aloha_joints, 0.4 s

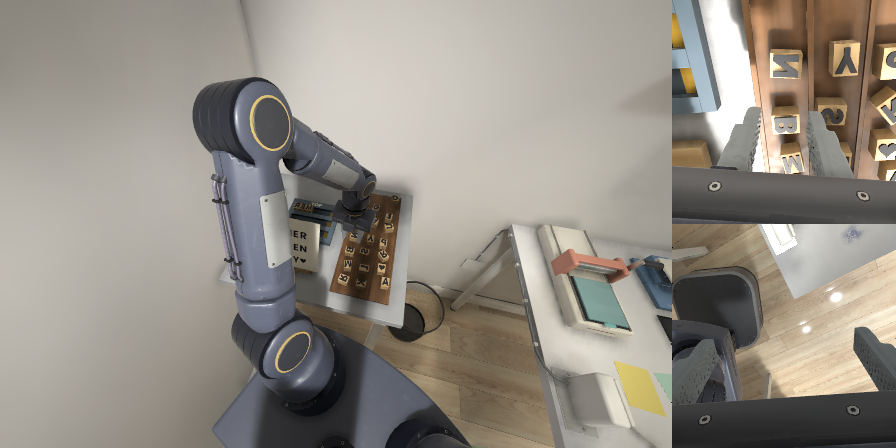R joints 33 -6 16 69 -19 110 -25, 296 -420 1234, 0 0 -100, 0 -100 0, 110. L joints -3 24 -10 113 -24 44 25, 408 258 873, 0 0 -100, 22 -97 0, 36. Torso joints 476. Base. Head 36 52. Camera 33 44 1483, 50 36 -79, 59 -81 0
[-0.053, 0.411, -0.166, 1.975, -0.418, 0.768, 0.432, 0.33, 0.576, -0.110, 0.278, 1.198, -0.324, 1.926, -0.430, 1.00, 0.476, 0.000, 0.000, 0.000, 0.630, 0.907]

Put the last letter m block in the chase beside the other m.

[-0.045, 0.395, -0.102, 2.036, -0.473, 0.751, 0.216, 0.33, 0.576, -0.110, 0.278, 1.198, -0.324, 1.926, -0.430, 1.00, 0.476, 0.000, 0.000, 0.000, 0.628, 0.907]
